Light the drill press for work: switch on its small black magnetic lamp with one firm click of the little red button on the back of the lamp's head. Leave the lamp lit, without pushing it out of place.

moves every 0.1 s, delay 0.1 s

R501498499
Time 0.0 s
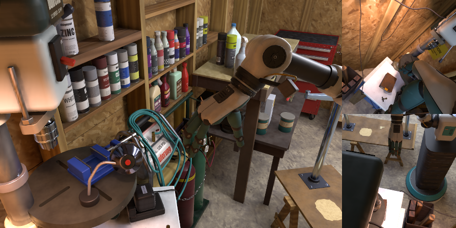C531 R527596376500600500404500473096t515488623i521606624m504606625r487607622l472604602e620582391

Rt507504501i500503499m500501500
Rt537526501i501509496m500509499r500504499
R501499498t558557487i503525486m500522495r499513495l497504497
Rt550582467i505530479m500539483r497528485l494509493
Rt510587453i505527478m500535479r496531480l490516486
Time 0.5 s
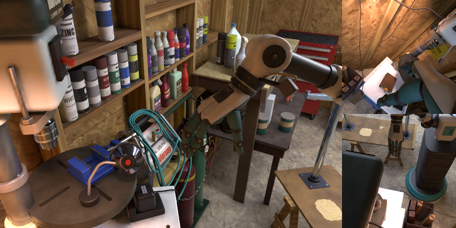C531 R527596376500600500404500473089t553512623i522615620m504617624r487612620l471605602e620582391

Rt485561464i503516485r496521484l491516485
Ri501505494m501509491l494508492
Rt489509495i499500500m501501499
Rt495494506i493474520m500479515r500489509l499499501
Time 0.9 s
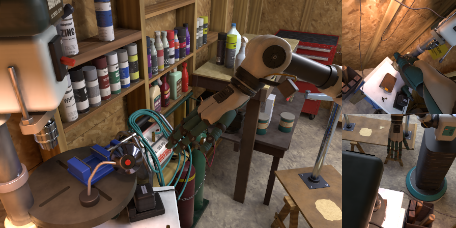C531 R527596376500600500404500473032t563599576i527641600m504652603r483642601l462619590e620582391

Rt492479512i490441528m499425519r503447521l502477513
Rt483465511i492420520m501399484r506409498l511438506
Rt471457501i497438506m502421455r507415458l515425477
Rt473464494m503467455r505454450l511449456
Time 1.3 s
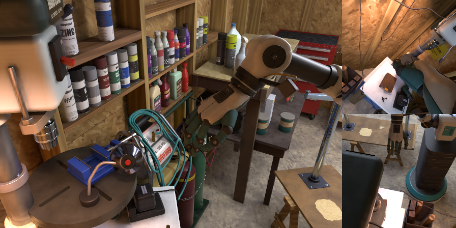C531 R527596376500600500404500473000t550582588i516585629m503577620r486586620l466590605e620582391

Rm501494479r502489469l507483464
Rt490490495i500496499m500499494l503499485
Rt495497497i500496499r500500495l501500496
R496502499501499502500t497498498i501497499
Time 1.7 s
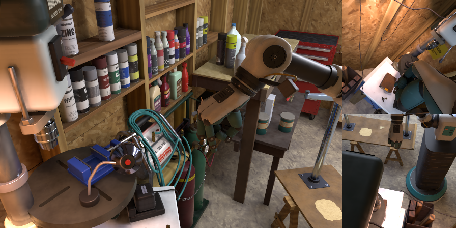C531 R527596376500600500404500473000t525547583i516553626m506544575r490540570l477538562e620582391

R488508501502496505500i501497499
R476514500504493509500
R466518497506491512500i500499500
R462518494509490515500
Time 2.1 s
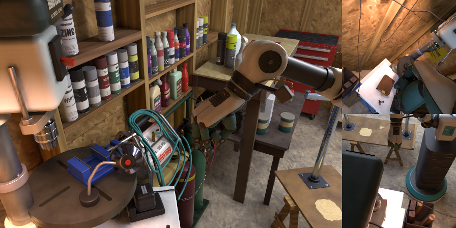C531 R523598377494600502405495468000t521544580i518549625m506543574r490540566l478538560e619583393

R464515491511490516500
R467512491512490517500
R469511491513490516500
R470510492514490516500
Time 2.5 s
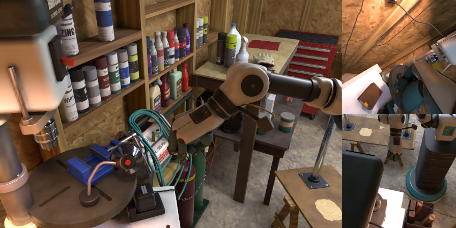C531 R508605375475596513412483455000t521544580i517548625m506543574r490540566l478538560e615585392

R471509491514491516500
R472509494513491517500
R471512498513491517500
R473513504512492515500
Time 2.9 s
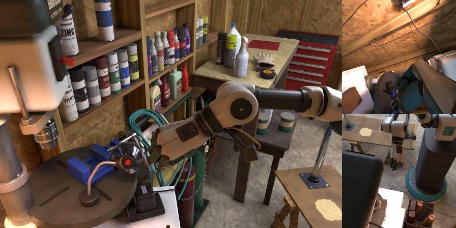C531 R495609372453585525424475440000t521544580i517548625m506543574r490540566l478538560e611586391

R475513506511493514500
R481509506508494512500
R487506504506495509500
R494503503504497505500
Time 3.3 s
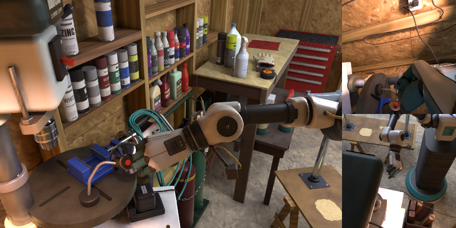C531 R484614375436571531435472430000t521544580i517548625m506543574r490540566l478538560e607591393

hold
R502498499501500501500
hold
hold
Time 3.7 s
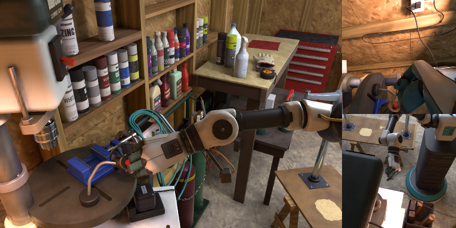C531 R482615376433567531438472427000t521544580i517548625m506543574r490540566l478538560e606592395

R496498506
R491499513
R488501519
R489502520
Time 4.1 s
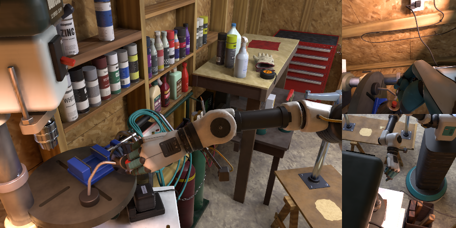C531 R480614378433567532438472427000t521544580i517548625m506543574r490540566l478538560e605593394

R492503518
R496504515
R498503512
R499502511
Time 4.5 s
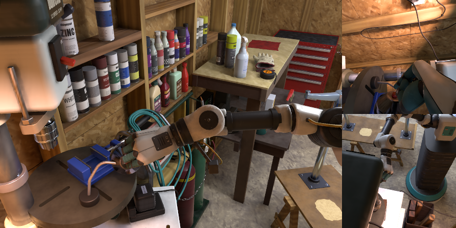C531 R476616385433567532438472427000t521544580i517548625m506543574r490540566l478538560e602597396

R499502509
R499501508
R500501505
hold
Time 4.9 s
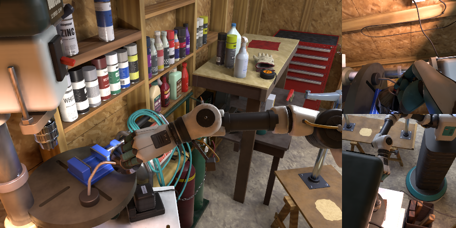C531 R475618389433567531438472427000t521544580i517549625m506543574r490540566l478538560e601599397

hold
Ri500498499
hold
R501498499i500497499
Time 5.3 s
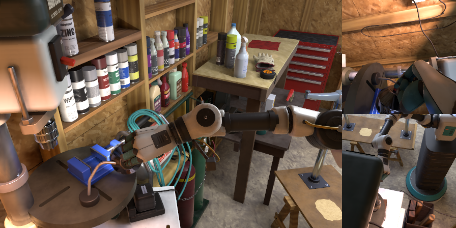C531 R475618389432567531438472427000t521544580i517550625m506543574r490540566l478538560e601599397

R503494492i499500500
R508489482i500499500
R516483470i500496499
R524478460i500497499
